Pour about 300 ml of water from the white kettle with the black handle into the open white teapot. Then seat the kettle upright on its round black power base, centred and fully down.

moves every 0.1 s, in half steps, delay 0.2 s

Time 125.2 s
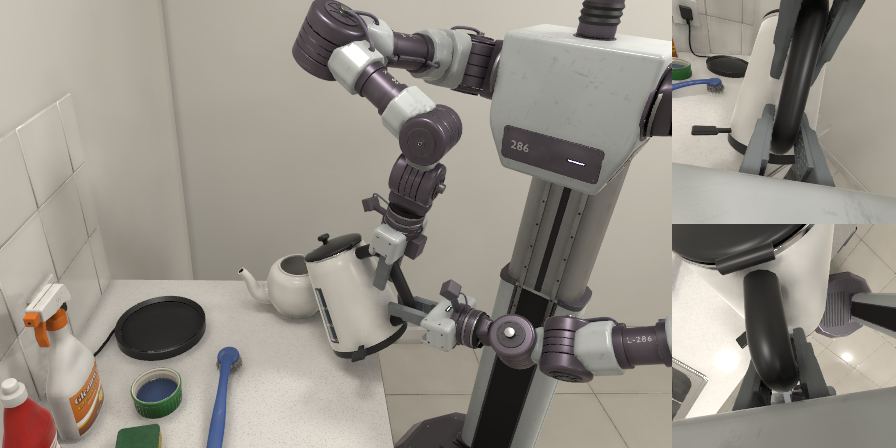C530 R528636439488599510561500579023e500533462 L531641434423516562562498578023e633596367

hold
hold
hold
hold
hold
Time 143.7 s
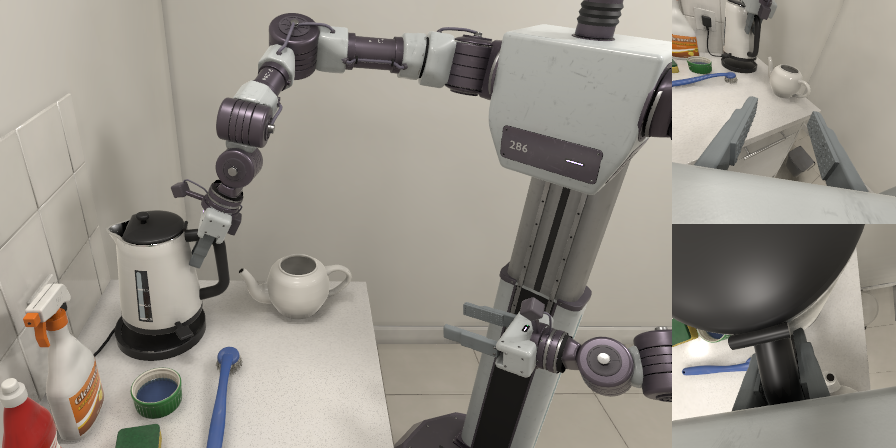C530 R436641458459591496489499599024e483546511 L556634415423516561562498579063e660583359

R497502503
R500496503
hold
hold
hold
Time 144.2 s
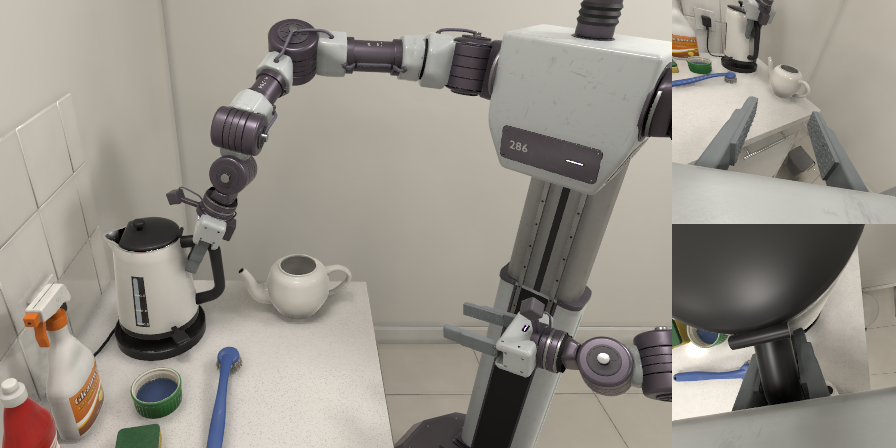C530 R434645459459591496488499599024e483548510 L556634415423516561562498578063e660583359

R504490501498500506500
R503492500
R504494498
R504496498
R505498497
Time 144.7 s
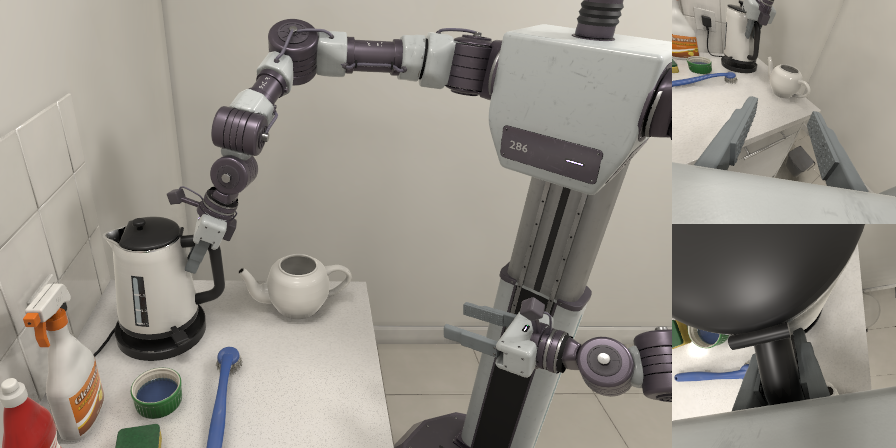C530 R434645459458591495488500599024e483548511 L556634415423516561562498579063e660583359

R507500498
R507500498
R506500499
R506500499
R504500501
